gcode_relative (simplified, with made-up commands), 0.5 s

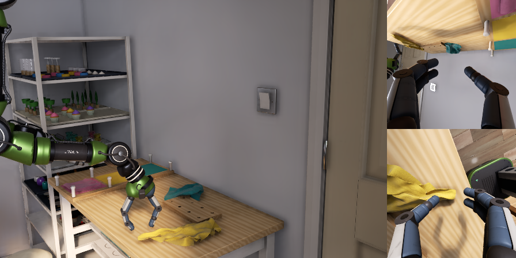R 395 -311 843, -8 -8 -99, -93 35 5, 46, tips 0 -32 145, 12 31 146, -12 31 146. L 389 124 962, 71 -50 -50, 58 81 0, 50, tips 0 34 146, 12 -33 147, -12 -33 147. Base. Camera -134 -1303 1383, 59 78 -21, 80 -60 -3

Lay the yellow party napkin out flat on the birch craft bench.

T1 G91 G1 X0.7 Y3.2 Z-12.4 A0.5 B1.1 C0.0 S46.5
T2 G91 G1 X0.0 Y0.0 Z0.0 A0.0 B0.0 C0.0 S49.6
